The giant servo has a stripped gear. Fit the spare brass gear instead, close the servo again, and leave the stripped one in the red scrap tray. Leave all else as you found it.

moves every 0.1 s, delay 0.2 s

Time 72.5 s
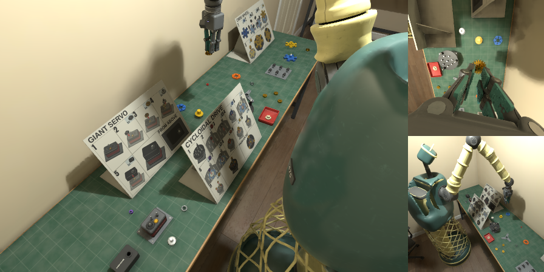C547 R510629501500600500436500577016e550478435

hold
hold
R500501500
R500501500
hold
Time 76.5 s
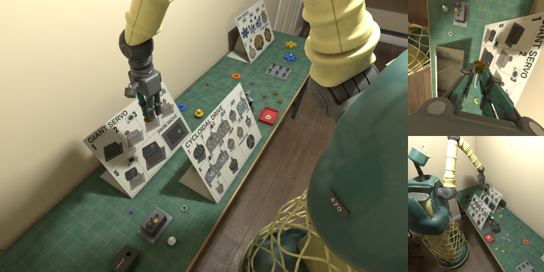C547 R458631396500600501425500566016e521476366

R498505460499506500500
R500510463500506500500
R501515466500506500500
R502520468499506500500
R504524470499505500500
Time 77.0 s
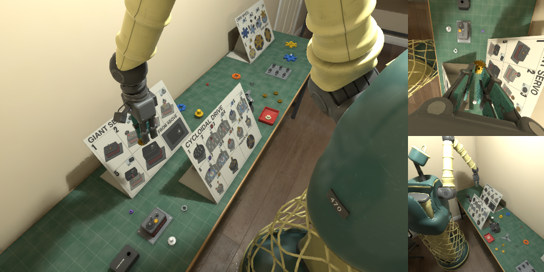C547 R457635374500600501433499574016e520478349

R505528473499505500500
R506531474500505500500
R506533474500505501500
R505533476500504501500e479517496
R505534480499504500500
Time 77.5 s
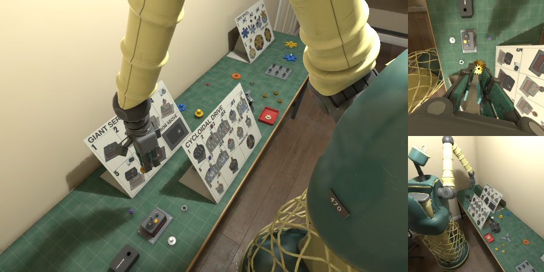C547 R459650359500600501441500580016e513486338

R504535483499503500500
R503538486
R502540488
R501540490
R501539493
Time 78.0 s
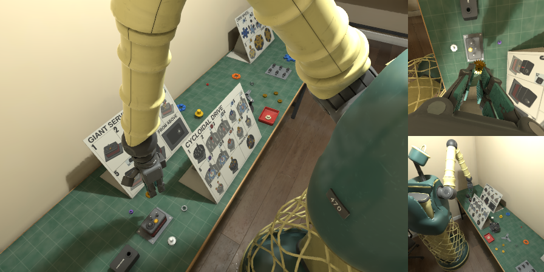C547 R461671349500600500445500583016e499497336

R501529495
R501518497
R501509498
R501503499
hold
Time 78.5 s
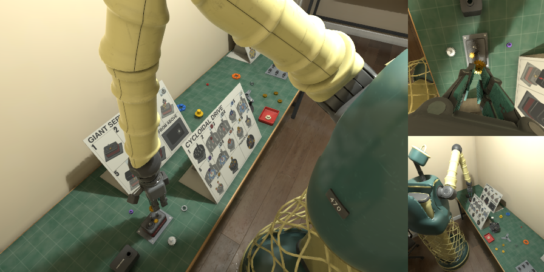C547 R461687346500600500445500583016e486511339

R500500500
hold
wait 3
R501500501
R501501502
R500501502
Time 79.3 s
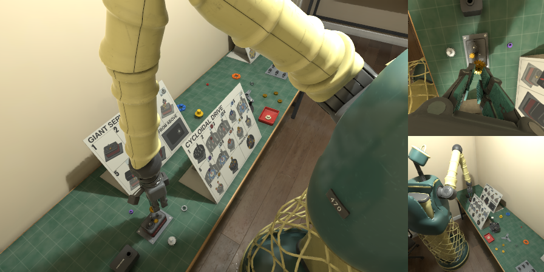C547 R461687346500600500445500583016e485512340

hold
hold
hold
R499501498
R497503496
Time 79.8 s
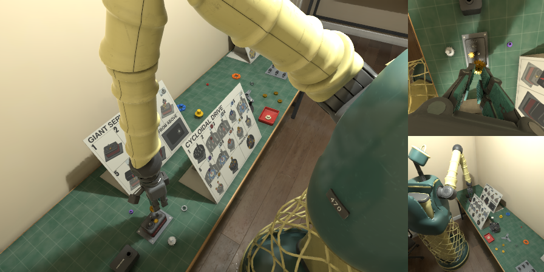C547 R461688346500600500445500583016e485512341

R494505494
R491507492
R492508493
R495509494
R497508497
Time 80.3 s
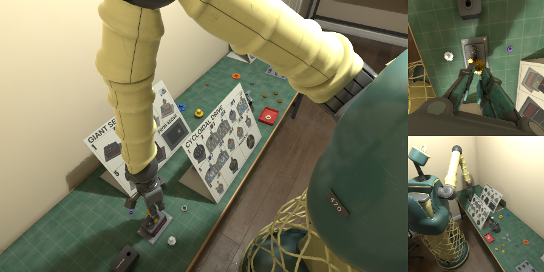C547 R458690343500600500445500583016e484515338

R499506499
hold
R501501500
hold
R500500500
